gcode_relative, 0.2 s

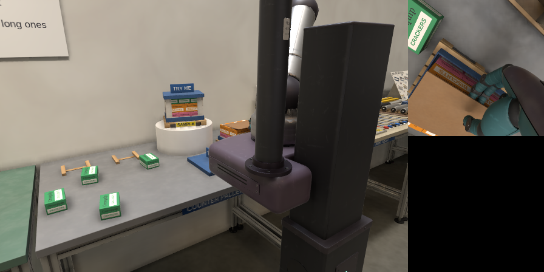R 553 -341 951, 94 -1 -34, -34 3 -94, 20, tips 15 30 124, 24 64 125, 6 64 125, -10 40 66, -21 39 60. Base. Camera -393 491 1275, 83 -48 -29, -51 -86 -3

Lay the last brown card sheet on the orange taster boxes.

G91 G1 X-0.3 Y0.5 Z-6.5 A-0.5 B3.5 C0.3 S19.8
